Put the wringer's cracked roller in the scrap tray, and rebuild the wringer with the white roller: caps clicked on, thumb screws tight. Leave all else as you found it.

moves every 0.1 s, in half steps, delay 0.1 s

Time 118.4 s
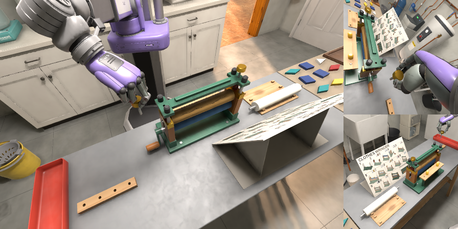C550 R470568320501600501593499463024t515527622i524566623m506566623r492529564l483531556e442523352

R439534440498524501500
R444546442498524501500
R448554443498524501500t501519494
R453558445498524501500
R458560445498524501500
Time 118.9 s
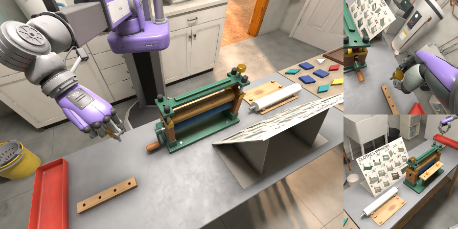C550 R456580304501600501583499445024t515527622i524566623m506566623r492529564l483531556e431532342

R456560446498524501500
R453560445498522501500
R455564449498524501500
R459564454498524501500
R469566465498518501500t502518495i498489498m500492497
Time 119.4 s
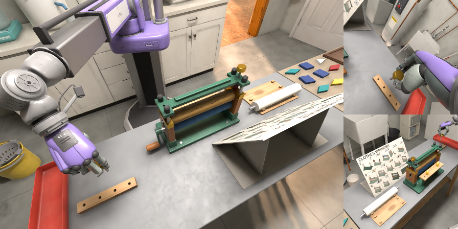C550 R444596290501600501570499429024t515527622i524566623m506566623r492529564l483531556e424546333

R481566477498512501500
R494568490
R500566500t502516495m500493497
R501564502t501514496i499491498
R499560503t501513496m501495498
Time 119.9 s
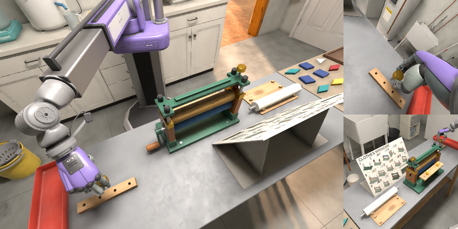C550 R441614285501600500565499424025t515526622i523566623m506566623r492529564l483531556e422561329

R496546501t501512496i499492498
R496530501t501514496i499491498
Rt502517495i498490498m500493498
R499502503t502521493i498488497m499491497
hold
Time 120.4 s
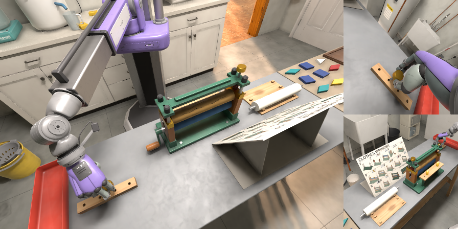C550 R441623285501600500565499424025t515526622i524566623m507566623r492529564l483531556e421571329

hold
R499500503501500502500t503519494
R500504504
R500508504t503520493
R498508505
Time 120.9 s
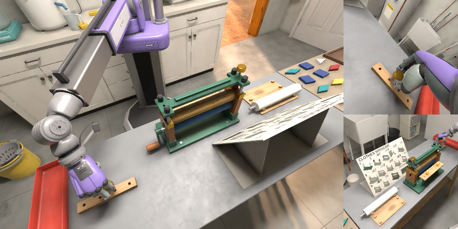C550 R441625286500600500565500424024t515526622i524566623m506566623r492529564l483531556e422571329

R499510503
R499510503
R499510503
R499508503
R498508501
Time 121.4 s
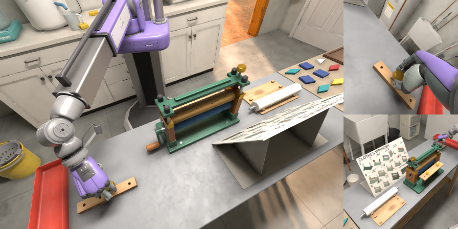C550 R441628286500600500565500424024t515526622i524566623m506566623r492529564l483531556e422574330

R498506501
R498504501
hold
hold
R499496503
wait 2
Rt501511497i499494499m500495498r500500499
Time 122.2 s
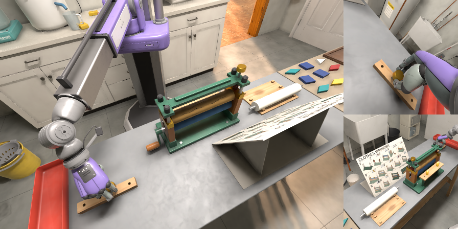C550 R440629286500600500565500424024t515526622i524566623m506566623r492529564l483531556e422576330

Rt499500500i500499500m500501500r500500501
Rt500499500i500501500r499500500
Rr500500499
Rt501500500i500501500m500501500r500500499
Rt500499500i500501500
Rt500496500i500505500m500505500r500500501l500500501
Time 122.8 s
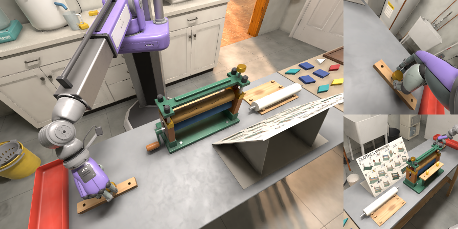C550 R440629286500600500565500424029t515524622i524568623m506568623r492528564l483531556e422576330

Rt500493500i500509500m500508500r500501505l500500505
Rt500491500i500511500m500511500r500501505l500499507
Rt500494500i500507500l500501507
Rr499502507l500501505
Rr499501507
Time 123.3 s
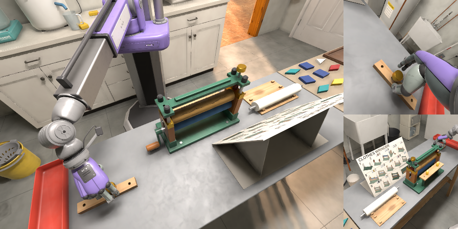C550 R440629286500600500565500424049t515515622i524580623m506580623r492530570l482531563e422576330

Rr499501506l500501502
Rr500501503l500501506
hold
Rl500501504
hold
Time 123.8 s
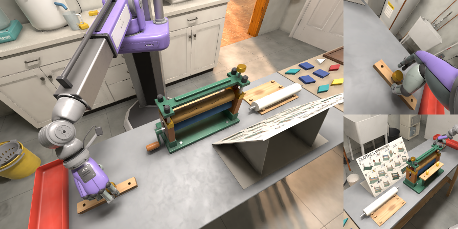C550 R440629286500600500565500424050t515514622i524580623m506580623r491532578l482532570e422576330

R499492503
R501480502
R501462502
R500444500
R499432503
R503428507
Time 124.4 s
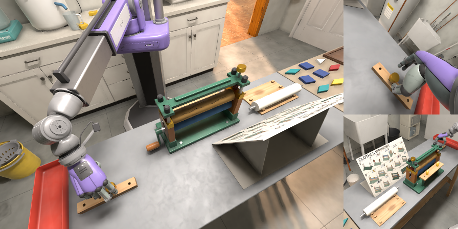C550 R441621286500600500565500424050t515515622i524580623m506580623r491532578l482532570e422567330

R508424516500504500500
R518414525500506500500
R524406534500508500500
R525400544500510500500
R525398548500512500500
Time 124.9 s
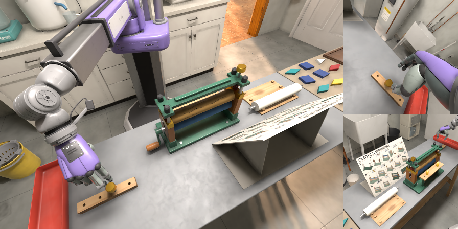C550 R444602290500600500562500421050t515515622i524580623m506580623r491532578l482532570e425552335

R528398551502512499500
R533400552502510499500
R538406554500510500500
R546418558500516500500
R556436558502522499500
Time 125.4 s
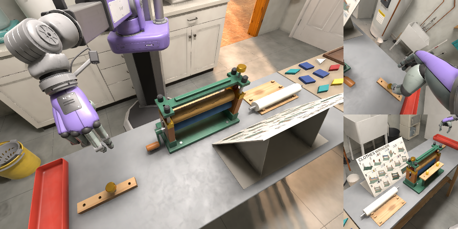C550 R452577303500600500553500415050t515515622i524580623m506580623r491532578l482532570e434531350

R564454555502528499500
R571468552500534500500
R578482552500538500500
R585492555500538500500
R589498558500538500500
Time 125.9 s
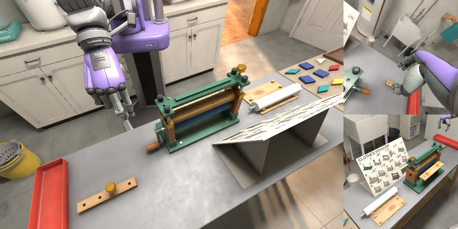C550 R469566317500600500529500404050t515515622i524580623m506580623r491532578l482532570e454522366

R590498557500538500500
R590496556500538500500
R586494553500538500500
R589494554500540500500
R591492553501538497500
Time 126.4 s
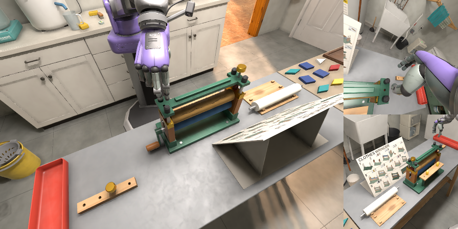C550 R495565332499600500491500400050t515515622i524580623m506580623r491532578l482532570e486522383

R595494553501538497500
R595498553502538499500
R594498556500538500500
R590496557500538500500
R589494558502538499500
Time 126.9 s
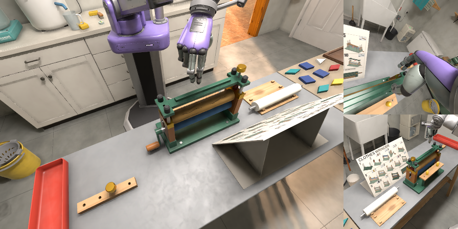C550 R517564345500600500461500408050t515515622i524580623m506580623r491532578l482532570e509521391

R592498557502538499500
R592500557502538499500
R590500557502538499500
R588498556502538499500
R586500551502540499500
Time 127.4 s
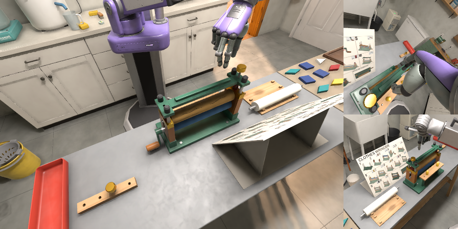C550 R543564362500600499429499429050t515515622i524580623m506580623r491532578l482532570e544520400

R566514537504536499500
R536534521504532499500
R511544506502526499500
R501536502502518499500
R497522499502510499500
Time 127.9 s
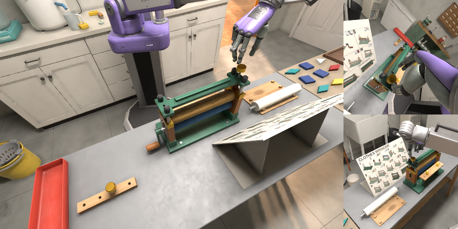C550 R555570368500600499413500451050t515515622i524580623m506580623r491532578l482532570e557524399

hold
hold
hold
hold
R498506501t500501500i500503500m500499500
R499514503i500499500
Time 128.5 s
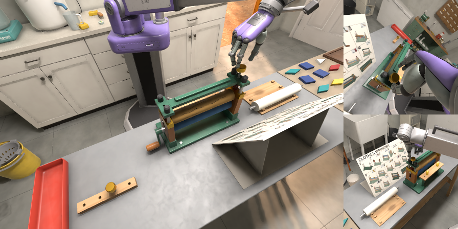C550 R555573368500600500411500455050t515515622i524580623m506580623r491532578l482532570e557527398

R499520503500498500500i500500499
R496522501t500501500
R496520501t501500500i500502500
R498516501t500501500i500499501
Ri500498500
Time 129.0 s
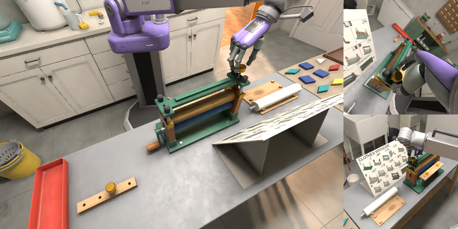C550 R555578368500600500411500454049t515516622i524581623m506579623r491532578l482532570e557531398

hold
hold
hold
Ri500498500m500498500
Rt500504500i500495500m500494500
Rt500507500i500492500m500491500
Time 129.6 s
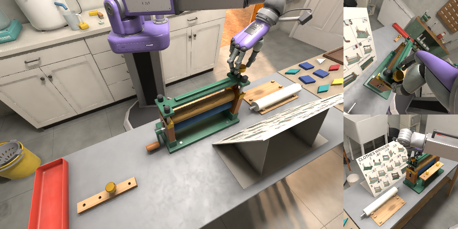C550 R555579368500600500411500454047t515516622i524579623m506579623r491532578l482532570e557532398

Rt500510500i500490500m500490500
Rt500509500m500494500
Rt500503500m500495500
Rt500500499i500501500m500498499
Rt502519493i499491498m500490496r500499497l500500498
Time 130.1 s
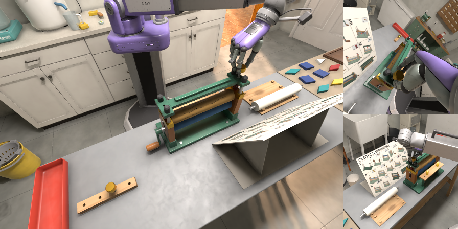C550 R555579368500600500411500454028t515524622i524568623m506568623r491532578l482532570e557532398

Rt504536483i497482495m499481491r500499496l501499496
Rm499482492r500499496
Rt504531487i498485496m499483493r500499496l502500496
Rt505532486i498484495r500499496l502500496
Rt505533485i498483495m500482492r500499496l501500496
Rr500499496l501499496
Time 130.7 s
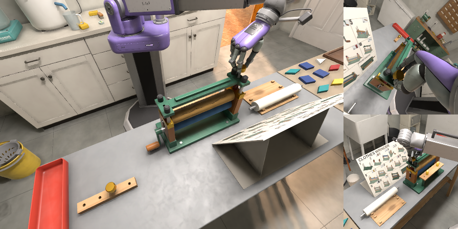C550 R555579368500600500411500454023t514527621i523566622m505566622r492530573l483531564e557532398

Rt505532486i498484496m500483493r500499496l500499496
Rt504528488i498486496m500485494r500499496l500500496
R498498501500492500500t504527490i498487497m500486495r500499496
R498498501500482500500t503525491i498488497m500487495r500500496
R499498503499472498500t503523491i499489497m500488495r500500496
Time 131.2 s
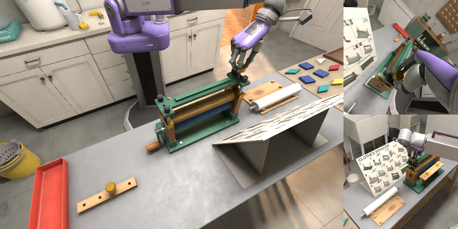C550 R555579368500600500412500452024t515527621i523566623m506566623r492529567l483531558e557532399

R499498503499464498500t501521493m500489496
R498498501500460500500t499520493i499489497m500490496r500500497
R500498500500458500500t497522492i498487497m500489496
R500498500500458500500t496523491i498486497m500488496
R498498501499458498500t495525490i498485496m501487495
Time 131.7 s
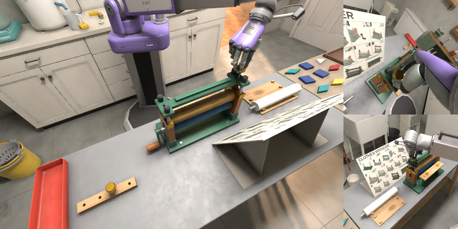C550 R555579369500600501430500428023t520528621i524567623m505565622r492528565l483531557e551532405

R498498501499458498500t493524490
R498496501499456498500t492523491m501488495
R500496500500456500500t491522491i499486496m501489495
R498496501500458500500
R498496501499458498500t492522491i499488497
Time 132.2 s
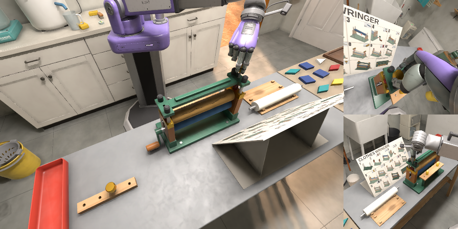C550 R555579369500600501462500408023t519528621i524566623m505566623r492528564l483531557e542532409

R496496501499458498500t498523492i498490498m500486495
R494496502499460498500t501524491i497490498m499485494
R494496502500460500500
R494498502500458500500
R494498502500458500500t501522492
